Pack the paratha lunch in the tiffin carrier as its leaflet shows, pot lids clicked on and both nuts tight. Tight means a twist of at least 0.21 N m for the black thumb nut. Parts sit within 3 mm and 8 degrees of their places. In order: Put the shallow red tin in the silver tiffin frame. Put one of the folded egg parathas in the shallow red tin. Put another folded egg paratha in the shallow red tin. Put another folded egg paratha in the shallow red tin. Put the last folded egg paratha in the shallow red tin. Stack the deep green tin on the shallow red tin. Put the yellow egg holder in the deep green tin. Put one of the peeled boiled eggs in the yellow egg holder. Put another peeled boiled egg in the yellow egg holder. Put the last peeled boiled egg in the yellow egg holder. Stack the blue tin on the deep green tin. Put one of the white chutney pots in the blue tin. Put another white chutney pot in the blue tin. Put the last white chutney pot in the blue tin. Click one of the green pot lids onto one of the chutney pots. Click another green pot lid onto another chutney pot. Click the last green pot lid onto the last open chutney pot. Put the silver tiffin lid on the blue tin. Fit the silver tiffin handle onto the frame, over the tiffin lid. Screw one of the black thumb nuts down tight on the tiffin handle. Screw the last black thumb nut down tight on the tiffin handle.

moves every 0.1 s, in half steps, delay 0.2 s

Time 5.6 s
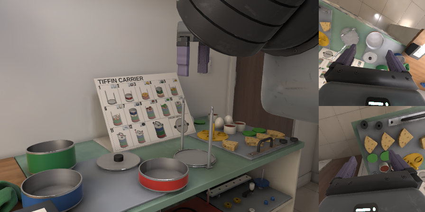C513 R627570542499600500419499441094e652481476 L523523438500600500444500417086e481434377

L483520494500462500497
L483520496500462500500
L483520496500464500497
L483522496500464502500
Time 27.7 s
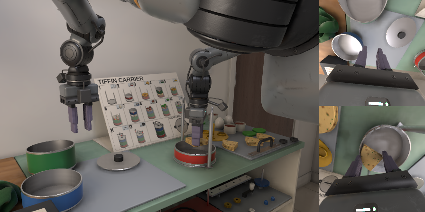C513 R537592494500600500471500404060e601489481 L445564443500600500580500560030e454469373

R500500500
hold
R500502500
R500502500500500500514
R500500500500500500508
hold
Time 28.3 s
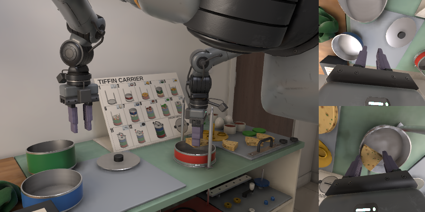C513 R537592494500600500471500404060e601490481 L445564443500600500580500560030e454469373

hold
hold
hold
hold
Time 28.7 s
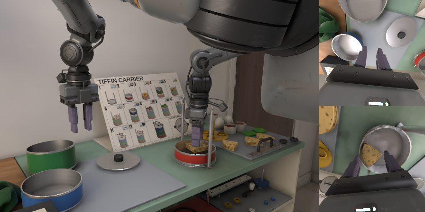C513 R537592494500600500471500404068e601490481 L445564443500600500580500560030e454469373

hold
hold
R500488500500500500504
R505476503
R520478511
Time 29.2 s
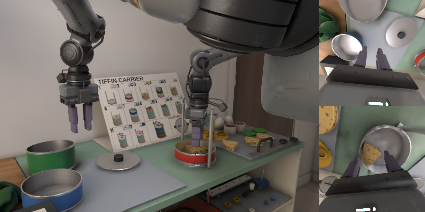C513 R537592494500600500471500404068e602489481 L445564443500600500580500560030e454469373

R539488520500500500503
R555492530
R566492537e555484506
R575492540500502500500
